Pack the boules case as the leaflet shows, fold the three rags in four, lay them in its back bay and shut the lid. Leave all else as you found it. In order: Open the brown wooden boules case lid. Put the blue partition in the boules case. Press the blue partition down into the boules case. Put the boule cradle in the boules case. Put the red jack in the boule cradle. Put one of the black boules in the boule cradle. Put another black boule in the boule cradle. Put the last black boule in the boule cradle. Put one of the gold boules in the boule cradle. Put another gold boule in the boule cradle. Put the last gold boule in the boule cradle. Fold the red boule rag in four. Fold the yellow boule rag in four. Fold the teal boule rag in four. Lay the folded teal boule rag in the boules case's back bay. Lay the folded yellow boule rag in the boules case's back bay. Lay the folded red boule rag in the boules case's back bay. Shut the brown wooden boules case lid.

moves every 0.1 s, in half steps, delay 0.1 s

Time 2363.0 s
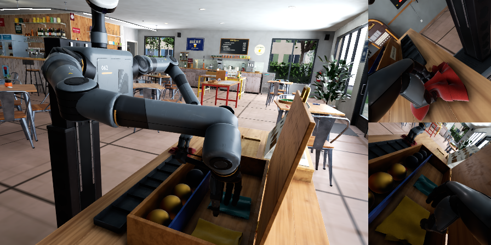C516 R531594385502600500543499590040t517518623i526575624m506575624r485575621e442532389 L508625552499600498549502587028t517473623i526429624m506427624r486432621e480514614

Lt500502501i500500501
Lr500501500
Lt500497499i500503500m500502500
Lt501491498i500506499m500504500r500501500
Lt501486496i499509498m500505499r500501500
Lr500501500
Lt501492498i500506499m500504500r500502500
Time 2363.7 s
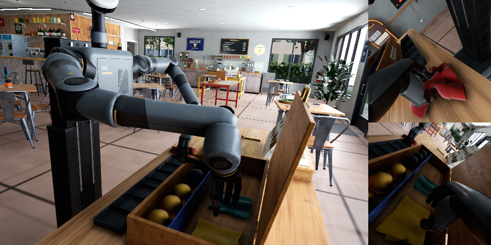C516 R531594385501600500543499590040t517518623i526575624m506575624r485575621e442532389 L508626552499600498549502587013t518463621i525435623m506432623r486434621e480514614

Lr500502500
Lt500496499i500504499m500503500r500502500
Lt500496499i500505499m500503500r500503500
Lt500495499
hold
Lt501495499i500505500m500503500r500502500
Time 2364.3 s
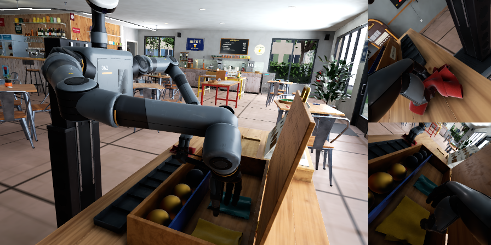C516 R531594385502600500543499590040t517518623i526575624m506575624r485575621e442532389 L507625552500600498549502587007t518460621i525438624m506436624r486438621e480514614

Lt501495498i500505499
Lt501494498i500506498m500503499r500502500
Lt501493498m500503499r500502500
hold
Li500506499
hold
L501502502
L501498502m500503500r500501500
L500490500i499507498
L499482498t501492497r500502500
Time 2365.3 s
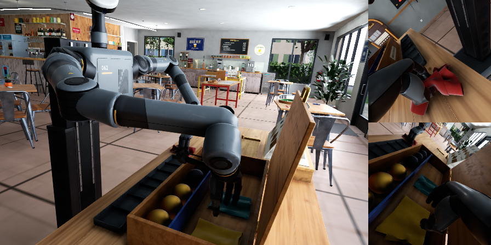C516 R531594385501600500543499590040t517518623i526575624m506575624r485575621e442532389 L508625552500600498549502587005t518460621i525439624m506438624r486440621e480513614

L499476498m500503499
L500474500
L500472500
L498472501
L498472501
